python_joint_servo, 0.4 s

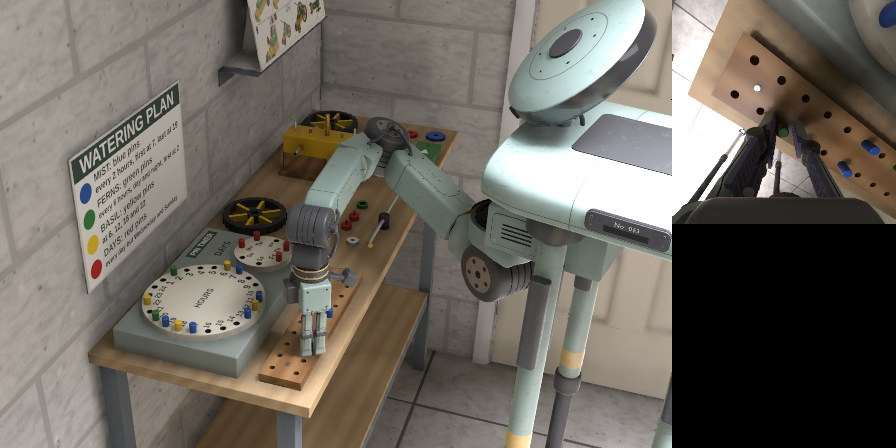R joints 25 106 -77 130 -69 90 -123, 482 240 37, 0 0 -100, 76 -65 0, 21. Torso joints 597. Base. Camera -244 1309 1045, 46 -73 -51, -84 -54 2
arm.servo_j([0.440, 1.846, -1.338, 2.265, -1.213, 1.563, -2.154])
arm.gripper.move(0.021)
torso.move(0.597)
base.move(0.000, 0.000, 0.000)

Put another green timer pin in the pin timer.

arm.gripper.move(0.000)
